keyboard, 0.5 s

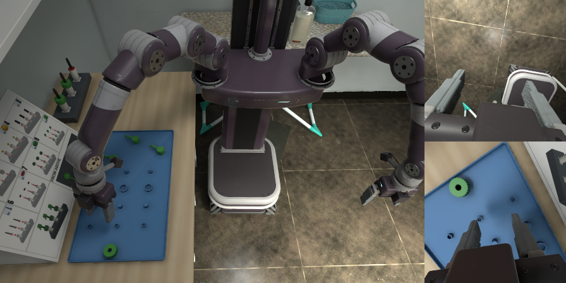R -312 761 300, -9 97 -23, -94 -1 33, 52. L 557 855 384, 0 100 0, -100 0 1, 94. Base. Camera 1633, 0 81 59, 100 -1 0

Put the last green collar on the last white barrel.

R> d27 f12 s79 q16
